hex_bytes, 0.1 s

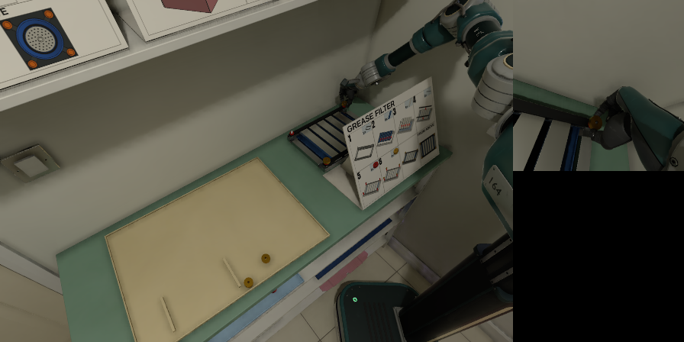R 343 744 1014, 0 100 1, -31 -1 95, 10, tips 12 28 124, 16 64 125, 6 43 70, -10 40 63, -21 39 57. Base. Camera 1649, -5 76 65, 100 7 0

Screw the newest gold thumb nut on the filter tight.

800800800800800800E027E878D8137F386C817800800800800800800800800800800800800
